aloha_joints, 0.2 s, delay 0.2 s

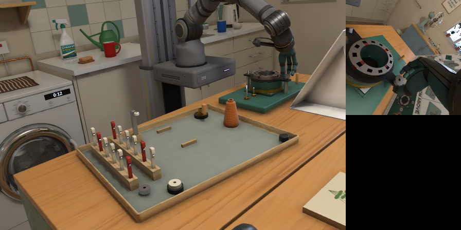R joints 5 47 -9 71 43 79 -121, 536 10 961, 0 0 -100, -7 100 0, 34, tips 12 16 104, 18 62 105, 3 62 106. Torso joints 588. Base. Camera 1100 -999 1264, -72 59 -36, 66 74 -9
[0.094, 0.826, -0.156, 1.235, 0.753, 1.371, -2.119, 0.42, 0.012, 0.016, 0.104, 0.018, 0.062, 0.105, 0.003, 0.062, 0.106, 0.588, 0.000, 0.000, 0.000]

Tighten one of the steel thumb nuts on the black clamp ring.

[0.060, 1.136, -0.138, 0.686, 0.527, 1.837, -2.464, 0.29, 0.012, 0.021, 0.104, 0.018, 0.057, 0.105, 0.003, 0.056, 0.106, 0.588, 0.000, 0.000, 0.000]
